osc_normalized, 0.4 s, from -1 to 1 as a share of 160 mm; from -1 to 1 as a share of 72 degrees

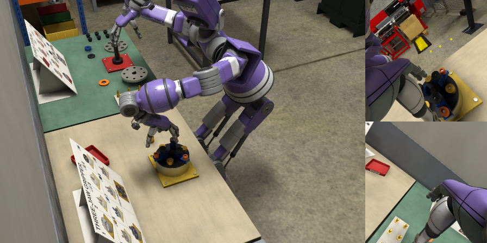R 422 -156 331, 0 0 -100, 100 0 0, 96, tips 15 -12 123, 21 106 124, 4 106 125, -13 107 122. L 482 353 153, 0 0 -100, 99 -13 0, 96, tips 15 8 124, 24 -102 125, 6 -104 126, -10 -40 67. Base. Camera 888 1447 1211, -32 -70 -64, -90 43 -2

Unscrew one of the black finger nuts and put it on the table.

[0.000, 0.000, 0.000, 0.000, 0.000, 0.000, -1.00, 0.000, 0.000, 0.000, 0.000, 0.000, 0.000, 0.000, 0.000, 0.000, 0.000, 0.000, 0.000, 0.001, 0.005, -0.039, 0.000, 0.000, 0.000, -0.26, 0.001, -0.084, -0.001, -0.001, 0.101, 0.000, 0.000, 0.095, -0.003, 0.000, 0.000, 0.000, 0.000, 0.000, 0.000]
